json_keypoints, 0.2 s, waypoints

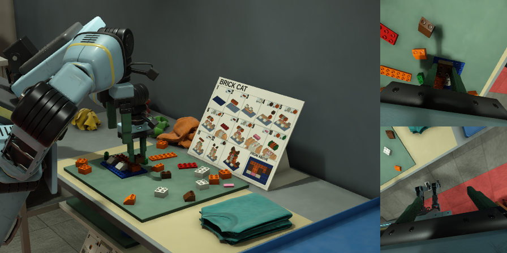R 316 -293 1139, 0 0 -100, 0 -100 0, 110. L 506 197 872, 0 0 -100, -98 -19 0, 31. Base. Camera -60 -1663 1613, 36 88 -31, 92 -38 -1
{"right": {"points": [316.0, -293.2, 1259.4, 316.2, -228.2, 1139.4, 316.2, -358.2, 1139.4]}, "left": {"points": [506.1, 197.0, 991.7, 481.4, 192.1, 871.6, 531.4, 201.6, 871.7]}, "base": [0.0, 0.0, 0.000]}

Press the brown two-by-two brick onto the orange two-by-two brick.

{"right": {"points": [316.5, -293.8, 1259.1, 316.6, -228.8, 1139.1, 316.7, -358.8, 1139.2]}, "left": {"points": [503.9, 204.6, 986.6, 494.3, 202.8, 866.5, 513.9, 206.7, 866.6]}}
